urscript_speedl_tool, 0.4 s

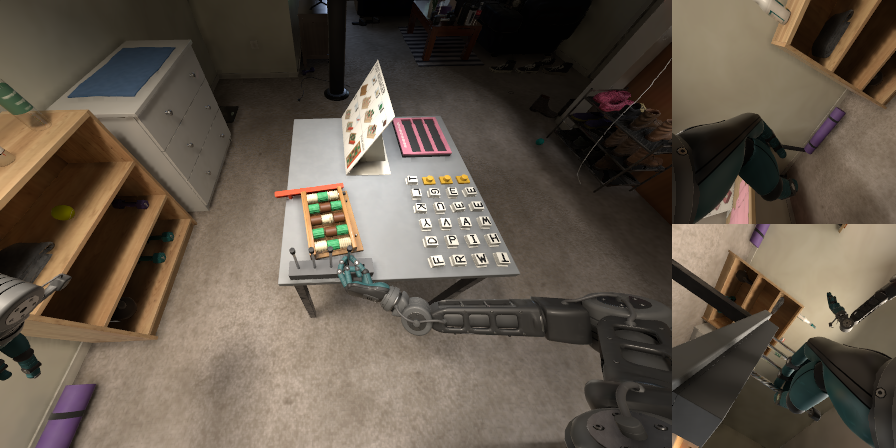R 37 600 259, -32 0 95, -95 -1 -32, 4, tips 15 37 124, 24 55 126, 7 56 125, -10 40 61. L -604 509 -9, 2 87 -49, 100 2 7, 21, tips 15 -21 124, 15 -72 125, 7 -44 74, -10 -41 66. Base. Head -20 57. Camera 694, 0 84 54, 100 0 0

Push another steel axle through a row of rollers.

speedl(in_tool([-0.054, 0.001, 0.003, 0.00, 0.00, 0.00]), a=5) # right
rq_move(255) # right
set_thumb([0.000, 0.000, 0.000]) # right
set_index([0.000, 0.000, 0.000]) # right
set_middle([0.000, 0.000, 0.000]) # right
set_ring([0.000, 0.003, -0.008]) # right
speedl(in_tool([0.000, 0.000, 0.000, 0.00, 0.00, 0.00]), a=5) # left
rq_move(199) # left
set_thumb([0.000, 0.000, 0.000]) # left
set_index([0.000, 0.000, 0.000]) # left
set_middle([0.000, 0.000, 0.000]) # left
set_ring([0.000, 0.000, 0.000]) # left
set_base([0.000, 0.000, 0.000])
set_head([0.00, 0.00])
